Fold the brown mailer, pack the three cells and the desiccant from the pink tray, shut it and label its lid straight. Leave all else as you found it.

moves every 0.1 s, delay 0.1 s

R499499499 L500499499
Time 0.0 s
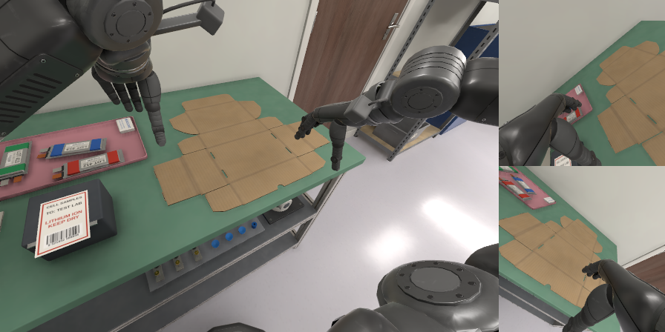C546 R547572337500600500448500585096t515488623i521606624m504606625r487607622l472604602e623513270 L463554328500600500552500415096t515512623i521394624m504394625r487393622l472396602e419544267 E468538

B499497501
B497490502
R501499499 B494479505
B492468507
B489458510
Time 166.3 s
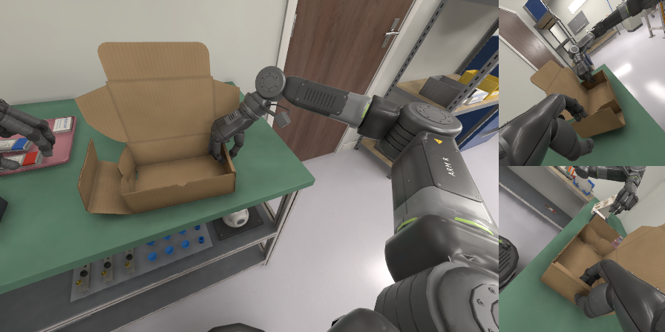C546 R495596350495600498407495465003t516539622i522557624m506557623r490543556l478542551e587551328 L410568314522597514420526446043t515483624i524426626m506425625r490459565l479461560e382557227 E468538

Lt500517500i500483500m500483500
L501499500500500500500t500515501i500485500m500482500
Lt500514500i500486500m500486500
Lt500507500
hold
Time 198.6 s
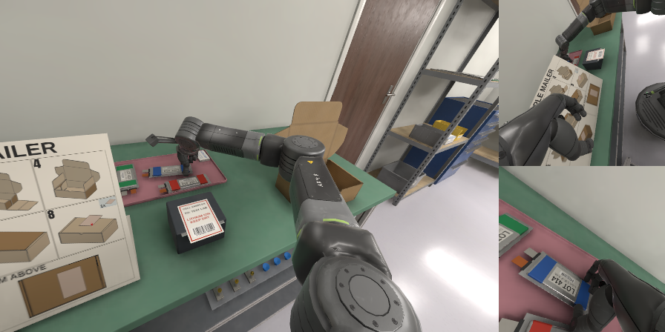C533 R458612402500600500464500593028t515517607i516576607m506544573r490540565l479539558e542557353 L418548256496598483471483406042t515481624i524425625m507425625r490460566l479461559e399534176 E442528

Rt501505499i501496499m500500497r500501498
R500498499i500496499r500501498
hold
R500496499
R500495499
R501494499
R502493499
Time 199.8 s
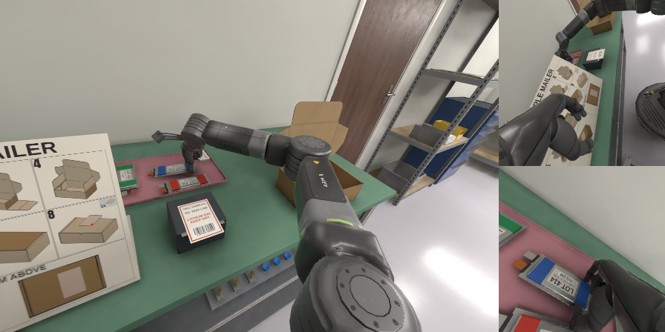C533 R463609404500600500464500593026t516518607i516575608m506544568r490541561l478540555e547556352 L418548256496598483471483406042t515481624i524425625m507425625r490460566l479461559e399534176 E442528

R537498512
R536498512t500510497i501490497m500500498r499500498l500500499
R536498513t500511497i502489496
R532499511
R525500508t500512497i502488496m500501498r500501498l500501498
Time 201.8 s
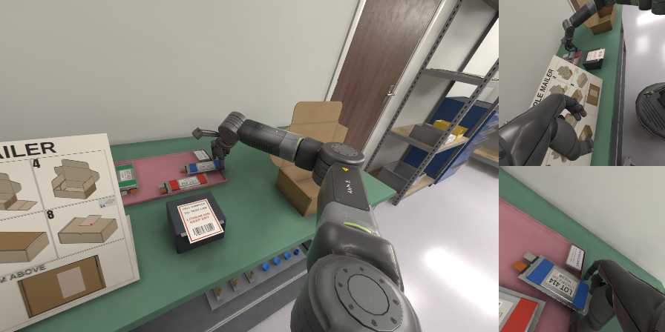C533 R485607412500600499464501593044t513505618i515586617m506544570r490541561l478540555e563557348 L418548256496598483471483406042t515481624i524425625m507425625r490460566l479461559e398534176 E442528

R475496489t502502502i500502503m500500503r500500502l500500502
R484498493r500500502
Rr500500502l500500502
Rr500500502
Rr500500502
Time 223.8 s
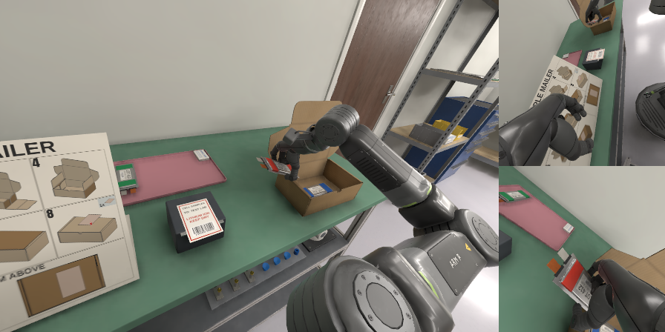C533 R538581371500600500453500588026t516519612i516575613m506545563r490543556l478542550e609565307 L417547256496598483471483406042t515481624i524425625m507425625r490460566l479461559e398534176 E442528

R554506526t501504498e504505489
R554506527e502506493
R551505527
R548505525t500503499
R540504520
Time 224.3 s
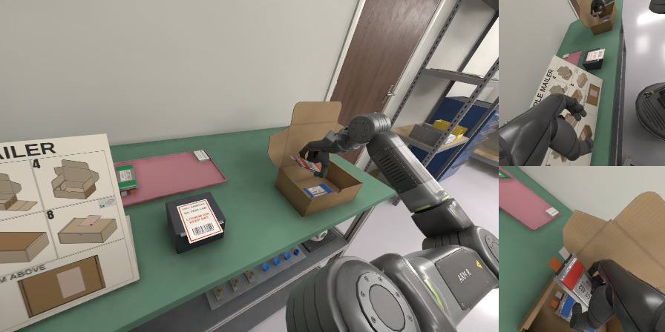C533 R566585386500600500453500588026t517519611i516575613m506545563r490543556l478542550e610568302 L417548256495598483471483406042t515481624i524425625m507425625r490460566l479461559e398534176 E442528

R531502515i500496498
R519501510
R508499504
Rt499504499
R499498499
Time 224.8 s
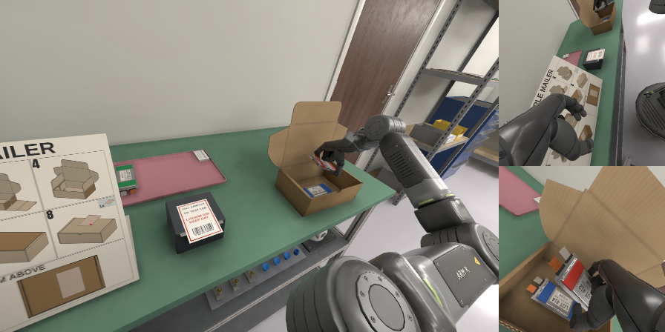C533 R580587393500600500453500588026t517519611i516575613m506545563r490543556l478542550e610568303 L417547256495598483471483406042t515481624i524425625m507425625r490460566l479461559e398534176 E442528

hold
hold
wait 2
R498498500
hold
hold
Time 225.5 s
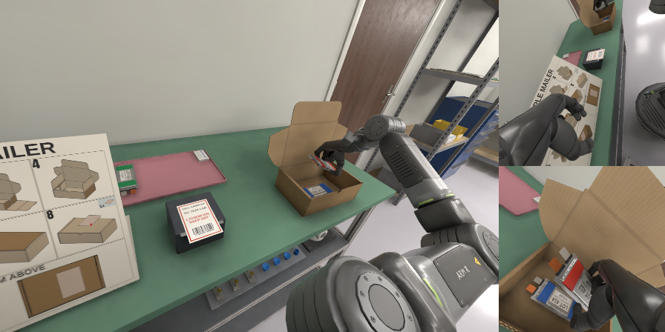C533 R580587393500600500453500588026t516519611i516575613m506545563r490543556l478542550e610568303 L417548256495598483471483406042t515481624i524425625m507425625r490460566l479461559e398534176 E442528

hold
R500511499
R500522500
R500528500
R499525500e499513497
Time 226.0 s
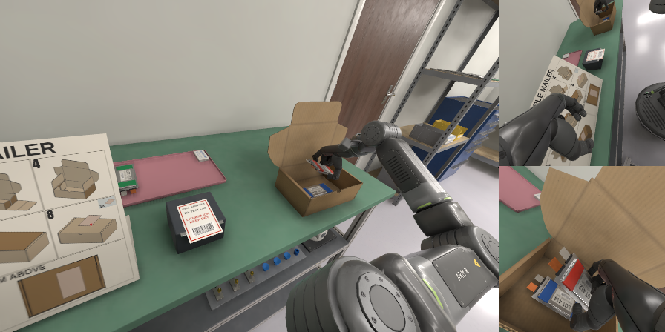C533 R580593393500600500453500588026t516519611i516575613m506545563r490543556l478542550e610569302 L417548256495598483471483406042t515481624i524425625m507425625r490460566l479461559e398534176 E442528

R499523499e499512497
R499521499
R499519499
R499517499
R500514499
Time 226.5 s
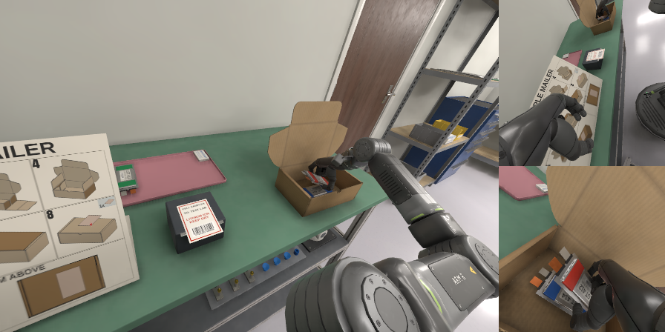C533 R580604393500600500453500588026t516519611i516575613m506545563r490543556l478542550e610573300 L417548256495598483471483406042t515481624i524425625m507425625r490460566l479461559e398534176 E442528

R500512499
R500510499
R500510499t500503499i501496498
R500506500t500501500i500498499
Rt500499501i500500501
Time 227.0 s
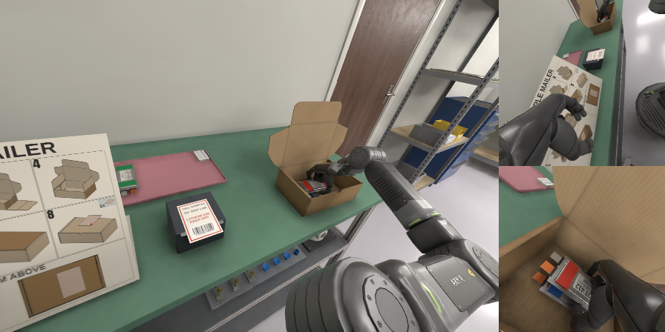C533 R580610394501600500453500588026t516519611i516577614m506544562r490543556l478542550e610575299 L417548256495598483471483406042t515481624i524425625m507425625r490460566l479461559e398534176 E442528

R500498499t500498503i500500502
R500494499t500500502i500498500
R500492499t500499503i500499501
R499489499t500497506i500502506
R499486499t500493509i500506509m500500502r500499502l500499501
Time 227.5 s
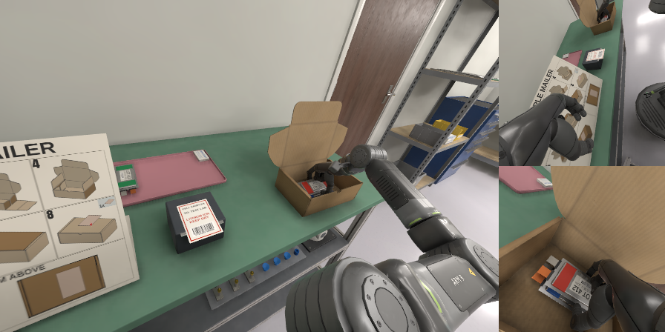C533 R580608393500600500453500588029t516518613i515579617m506545563r490543556l478542550e610574299 L417548256495598483471483406042t515481624i524425625m507425625r490460566l479461559e398534176 E442528

R499484499t499492506i500508507m500499506r500498506l501498505
R499489499t499493503i500508504m500500507r500499504l500498504
Ri500504499m500500506r500497504l501499506
Rt499497500i500500497m500500506r500498504
Rt500497500l501500504
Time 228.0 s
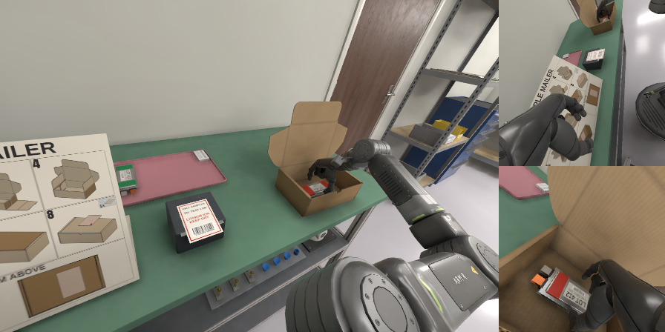C533 R580604393500600500453500588043t515508621i515589625m506544570r490540561l479539556e611573300 L417548256495598483471483406042t515481624i524425625m507425625r490460566l479461559e398534176 E442528

Rl500500502
R499491499r500500502
R498479499r500501501e499497504
R493463496500499500500r500501501e499492507 Le500500501
R483449491500497500500r500501501e498487511
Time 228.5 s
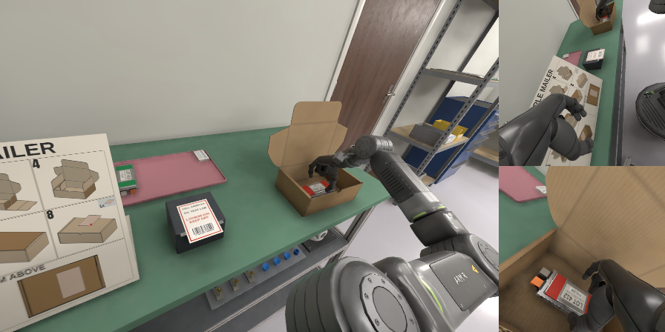C533 R579600393500600500453500588045t515506621i515588622m506544574r490540565l478539559e610572300 L417548256495598483471483406042t515481624i524425625m507425625r490460566l479461559e398534176 E442528

R468451482500492500500t500503495i500496493
R451468474500488500500t500505498i500498500
R439486468500485500500t500507498i500494500m500500498r500500498l500500499
R434496465499483500500t500503495i500497494m500500501r499500500l500500501e496502508
R434499466499481500500t500502492i500498492m500500501r500500501
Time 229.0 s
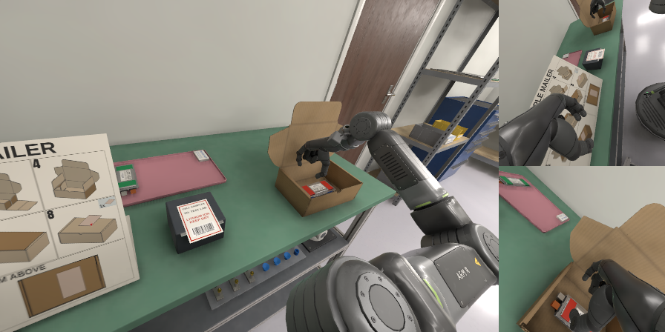C533 R560584383500600501439500579036t515512619i515583621m506544573r490540565l478540559e610568303 L417548256495598483471483406042t515481624i524425625m507425625r490460566l479461559e398534176 E442528

R432500468499478500500i500500492r500500501
R430500471500476501500t501502494i501498494
R428500473500473501500t500502500i500497499m500500499l501500499e482496533
R427499479500471501500t500502497i500498497m500499500l501500500
R426499486499472500500t500502500i500498500l500500499
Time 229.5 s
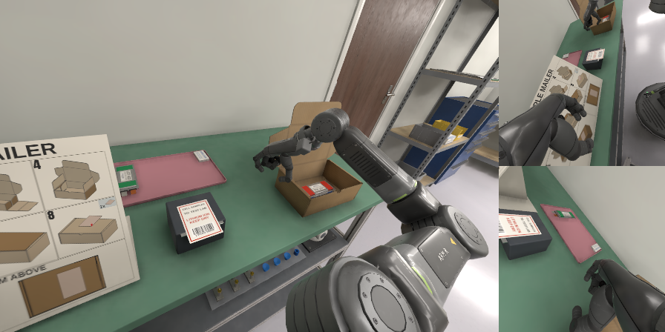C533 R530585370501600500416500555032t515514610i516579610m506544574r490540566l478539560e605567313 L417548256495598483471483406042t515481624i524425625m507425625r490460566l479461559e398534176 E442528

R427500494499475500500t500505499i500495498m500500498r500500498l500500498
R425500500500477500500t501500499i500501499m500501500r500500501l500499500
R426500506500479501500r500500501
R426500508500480501500m500500501r500500501l500500501
R426501509500480501500
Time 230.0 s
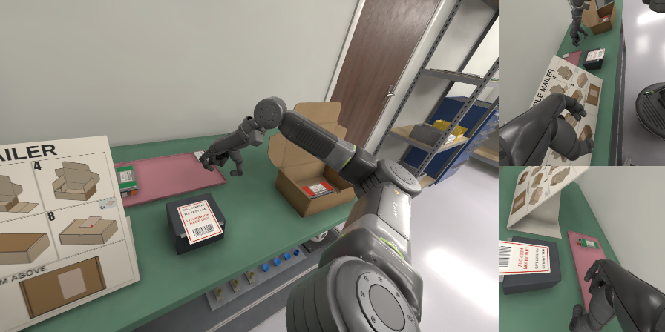C533 R491585368501600499401501512030t516516608i516578608m506544574r490540566l479539559e586558336 L417548256495598483471483406042t515481624i524425625m507425625r490460566l479461559e398535176 E442528

R427501509501480501500
R427503509501481501500
R427505509501481501500
R427508509500481501500e420492514
R427512509500481501500e414496507
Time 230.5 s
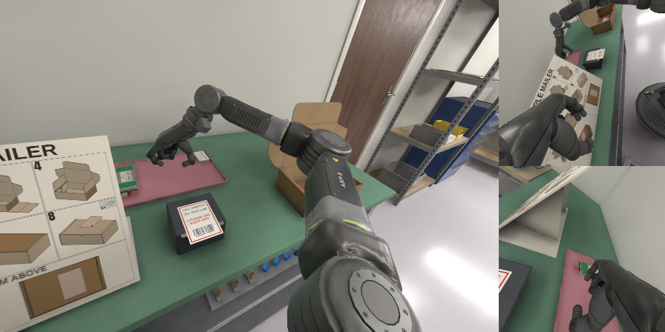C533 R456587372501600500402501479031t516515608i516579608m506544574r490540566l478539559e553551351 L417548256495598483471483406042t515481624i524425625m507425625r490460566l479461559e398534176 E442528

R433513509501482501500e417499498
R441513508501484501500
R450511507501486501500
R459509506501489501500
R469507503501492501500
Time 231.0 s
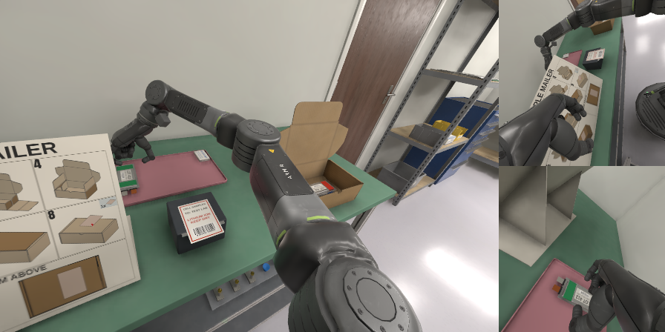C533 R427593375500600499412500453031t516515608i516579608m506544574r490540566l478539559e514550349 L418548256495598483471483406042t515481624i524425625m507425625r490460566l479461559e399534176 E442528

R483503501501496500500
hold
hold
hold
hold
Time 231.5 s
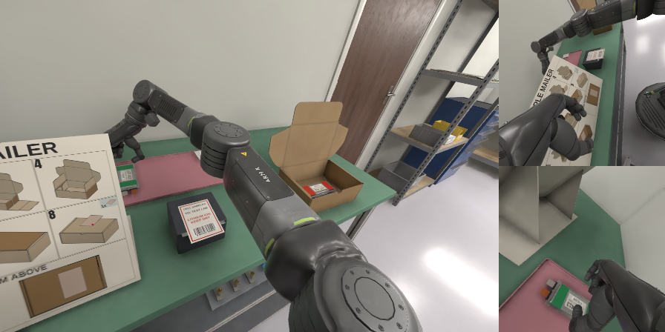C533 R420595376500600500415500448031t516515608i516579608m506544574r490540566l478539559e497551343 L418548256495598483471483406042t515481624i524425625m507425625r490460566l479461559e399534176 E442528

hold
R501499498
R502499497
hold
hold
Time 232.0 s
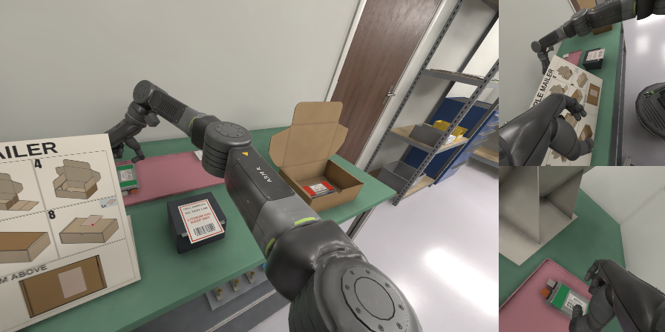C533 R421595376500600500415500448031t516515608i516579608m506544574r490540566l478539559e498551343 L418548256496598483471483406042t515481624i524425625m507425625r490460566l479461559e399534176 E442528

hold
R501501498
R503510495
R505521493500499501500
R506527491
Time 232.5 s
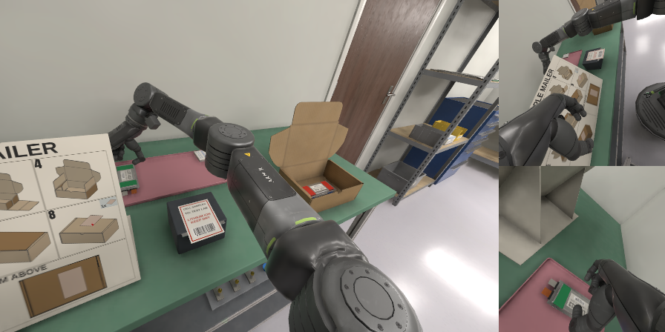C533 R421597375500600500415500448031t516515608i516579608m506544574r490540566l478539559e500552344 L418548256496598483471483406042t515481624i524425625m507425625r490460566l479461559e399534176 E442528

R505526492
R504523494
R502520497e502507500
R500515498
R500509499t500502499i500498500
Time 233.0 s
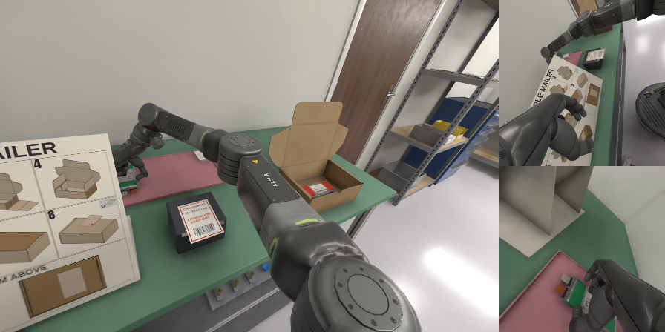C533 R423610373500600500415500447031t516515608i516579608m506544574r490540566l478539559e506559347 L418548256496598483471483406042t515481624i524425625m507425625r490460566l479461559e399534176 E442528

R500505498t499502500i500497500
R501502499t500501499i500498499
Rt500502500i500498499r500500499
Rt500503500i500498499m500500498r500500498l501500498
Rt500504499i500496499m500500497r500500497
Rt501505499i501495499m500500497r500500497l501500497
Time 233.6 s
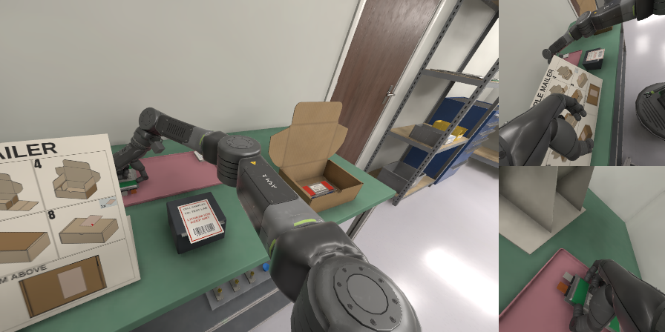C533 R422612374500600500415499447028t516517607i516576607m506544574r490540565l479539559e505559347 L418548256496598483471483406042t515481624i524425625m507425625r490460566l479461559e399534176 E442528

Rm500500497
Rr500501498l500501498
R500498498t500504499
R500497498
R500496498
R501495498
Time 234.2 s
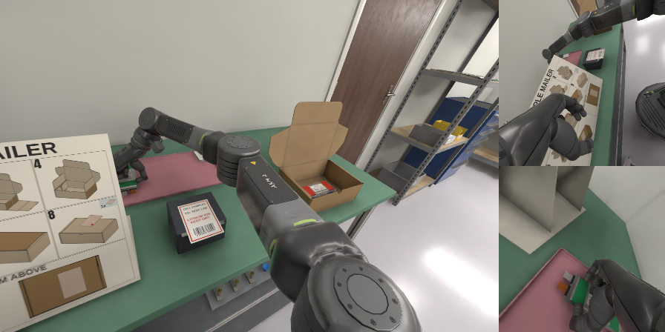C533 R422612373500600500415500447026t516518607i516576607m506544569r490541562l479540555e505559346 L418548256496598483471483406042t515481624i524425625m507425625r490460566l479461559e399534176 E442528

R502494498
R504493496t500505499i501494499m500500499r500500499
R510493491
R518494486t500506499i501492498m500500498r500501498l500500499
R526496480t500508498m500500498l500500498
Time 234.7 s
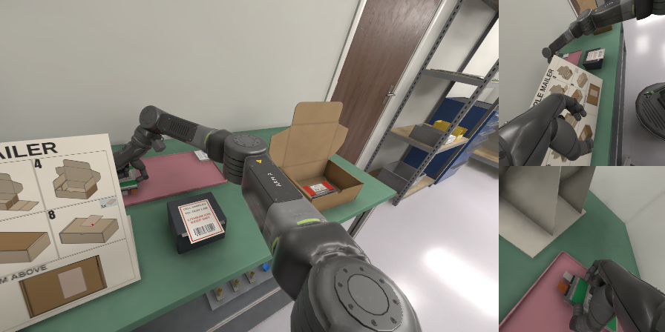C533 R425610371500600500415500447026t516518607i517576608m506544569r490541561l479540555e509558348 L418548256496598483471483406042t515481624i524425625m507425625r490460566l479461559e399534176 E442528

R530497476i501491497r500501498
R532498474t501509497m500501498
R530498475e540496505
R524500479t500511497i501489496m500501498r499501498l500501499
R516501485
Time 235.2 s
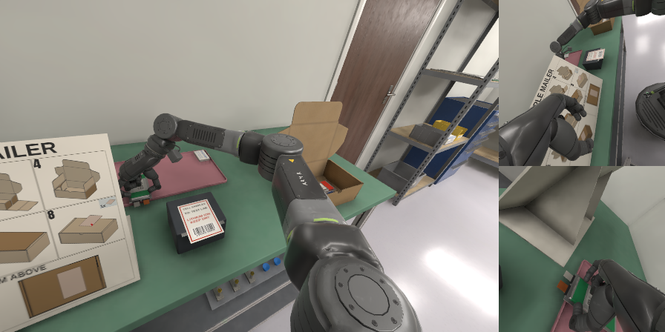C533 R439609361499600500415500447026t517519607i517576608m506545566r490542559l478540553e529557352 L418548256496598483471483406042t515481624i524425625m507425625r490460566l479461559e399534176 E442528

R508501492t500511497i502487496m500500498l500501498
R504502497t500509498i501490497m500500499r500500499l500500499
Rt501503499i500496499m500500501r501500500l501500500
Rt501499500i500501500m500500501r500500501l500500501
Rt500499501
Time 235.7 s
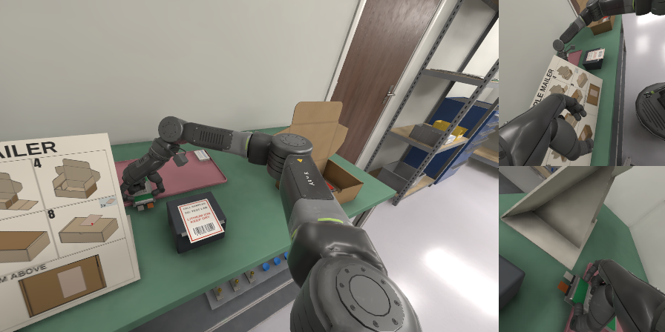C533 R441609358499600500415499447027t516519607i516576608m506545565r490543557l478541552e535557353 L418547256496598483471483406042t515481624i524425625m507425625r490460566l479461559e399534176 E442528

Rt500498501i500502500
Rt500497502i499502502
Rt500496502i499503503
Rt500496503
Ri499503503
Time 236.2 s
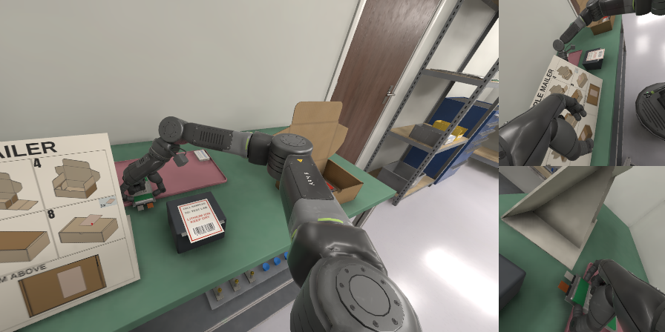C533 R442609358499600500415499447031t516516608i516578609m506545565r490543558l478541553e535557353 L418547256496598483471483406042t515481624i524425625m507425625r490460566l479461559e399534176 E442528

Rt501497502
R500502500t500493505i499506506m500500501l501499501
R500498500t500494505i499508507m500499505r500498503l501498503
R499493502t499498503i499509507m500500506r500498504l500500503
R492492512t500497507i501507509m500500506r500500504l500500503
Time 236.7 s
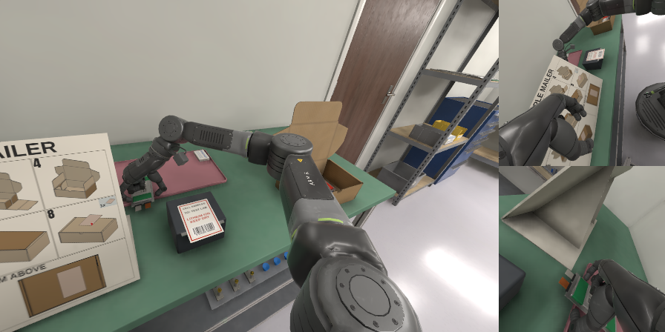C533 R442609358499600500415499447040t516509614i514585616m506544568r490541560l478540555e535557353 L418547256496598483471483406042t515481624i524425625m507425625r490460566l479461559e399534176 E442528

R485490523i501503506m500499504r500501503l500500503
R485495524t500498505i501500503m500499503r500500502
R488498518i500498500r500500502
R494499509m500500501l501500501
R498498503t500499500r500500502
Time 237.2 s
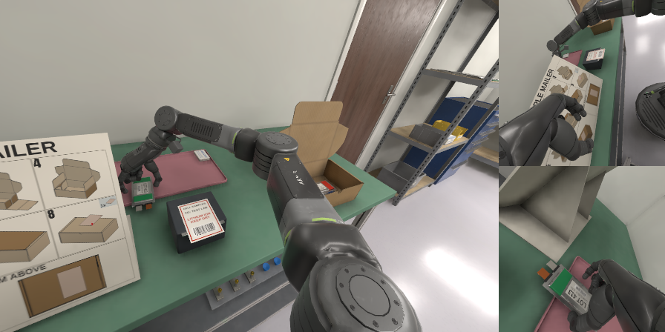C533 R436606367500600499415499447044t515507621i515589622m506543574r490541564l478540558e526557352 L418547256496598483471483406042t515481624i524425625m507425625r490460566l479461559e399534176 E442528

Rr500499501
Rr500499501l500499501
hold
R500502499501504500500
R501507499500510500500
R502510499500512500500t500502498i500498499e511499501
